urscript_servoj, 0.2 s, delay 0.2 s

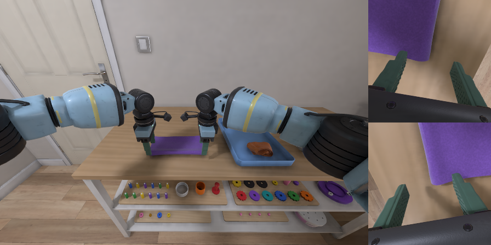R joints 131 14 -94 64 96 -89 -39, 638 -81 821, 1 2 -100, 100 0 1, 61. L joints 139 21 -108 70 106 -81 -45, 638 143 821, 1 -2 -100, -100 1 -1, 61. Torso joints 264. Base. Head 0 32. Camera 246 0 1186, 85 0 -53, 0 -100 0
servoj([2.2828, 0.2407, -1.6347, 1.1226, 1.6678, -1.5489, -0.6882]) # right
rq_move(113) # right
servoj([2.4252, 0.3693, -1.8880, 1.2244, 1.8582, -1.4103, -0.7782]) # left
rq_move(112) # left
set_torso([0.264])
set_base([0.000, 0.000, 0.0000])
set_head([0.0000, 0.5590])

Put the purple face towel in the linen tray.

servoj([2.2349, 0.2395, -1.6469, 1.1260, 1.6176, -1.4892, -0.6837]) # right
rq_move(135) # right
servoj([2.3761, 0.3642, -1.8954, 1.2223, 1.8088, -1.3499, -0.7595]) # left
rq_move(135) # left
